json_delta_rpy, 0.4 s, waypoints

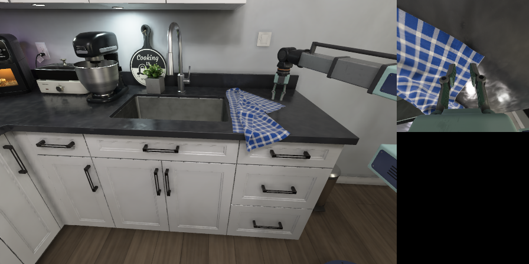R 703 339 965, 1 -1 -100, -37 -93 0, 31. Base. Camera -342 736 1314, 87 5 -50, 6 -100 1

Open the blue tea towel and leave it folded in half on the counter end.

{"arm": {"position": {"x": 4.7, "y": -1.6, "z": -6.9}, "rotation": {"roll": -0.5, "pitch": -0.9, "yaw": -24.9}, "grip": 0.52}, "base": {"forward": 0.0, "left": 0.1, "turn_left": 0.0}}
